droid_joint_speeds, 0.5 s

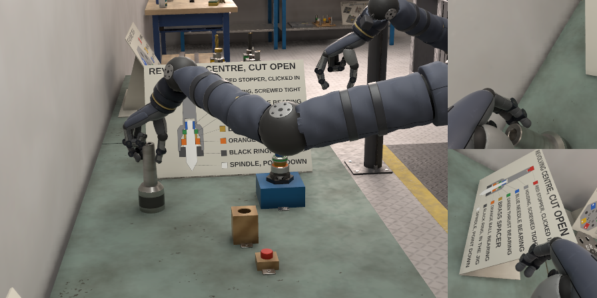R joints 70 59 -53 128 63 -91 53, 481 -219 218, -1 0 -100, 99 11 0, 47, tips 15 16 124, 24 78 126, 6 78 125, -10 40 66, -21 39 59. L joints 73 27 -58 59 47 -68 29, 752 234 127, 0 -1 -100, -100 -4 0, 32, tips 15 -22 124, 24 -69 126, 6 -70 125, -10 -40 66, -21 -39 59. Torso joints 689. Base. Camera -118 1423 609, 47 -83 -31, -87 -49 -3

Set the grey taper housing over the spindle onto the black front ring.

[0.00, 0.00, 0.00, 0.00, 0.00, 0.00, 0.00, 0.51, 0.000, 0.000, 0.000, 0.000, 0.000, 0.000, 0.000, 0.000, 0.000, 0.000, 0.000, 0.000, 0.000, 0.000, 0.000, 0.00, 0.01, -0.03, 0.00, 0.01, 0.02, 0.01, 0.92, 0.001, -0.028, -0.007, -0.002, 0.022, -0.005, 0.000, 0.017, -0.004, 0.000, 0.000, -0.002, 0.000, -0.001, -0.002, 0.001, 0.000, 0.000, 0.000]
